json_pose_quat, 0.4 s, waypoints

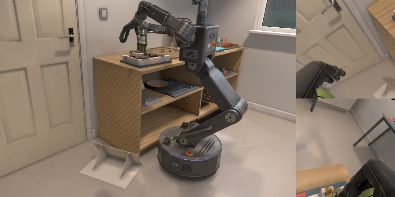R 413 101 914, -1 0 -100, -51 86 0, 0, tips 21 44 80, 17 50 125, 6 44 74, -10 40 66, -22 39 60. L 283 434 1056, 0 0 -100, -100 0 0, 96, tips 15 12 123, 21 -106 124, 4 -106 125, -13 -107 122, -28 -104 102. Base. Camera -585 1580 1254, 50 -78 -37, -83 -55 3
{"right": {"position": [0.413, 0.101, 0.914], "rotation": [0.003, 0.266, -0.964, 0.000], "gripper": 0.000, "thumb": [0.021, 0.044, 0.080], "index": [0.017, 0.050, 0.125], "middle": [0.006, 0.044, 0.074], "ring": [-0.010, 0.040, 0.066], "little": [-0.022, 0.039, 0.060]}, "left": {"position": [0.283, 0.434, 1.056], "rotation": [0.000, -0.707, 0.707, 0.001], "gripper": 0.096, "thumb": [0.015, 0.012, 0.123], "index": [0.021, -0.106, 0.124], "middle": [0.004, -0.106, 0.125], "ring": [-0.013, -0.107, 0.122], "little": [-0.028, -0.104, 0.102]}, "base": [0.000, 0.000, 0.000]}

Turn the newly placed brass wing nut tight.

{"right": {"position": [0.414, 0.070, 0.914], "rotation": [0.002, 0.266, -0.964, 0.000], "index": [0.017, 0.047, 0.124], "middle": [0.006, 0.043, 0.075], "little": [-0.023, 0.039, 0.060]}, "left": {"position": [0.283, 0.432, 1.056], "rotation": [0.001, -0.707, 0.707, 0.002]}}
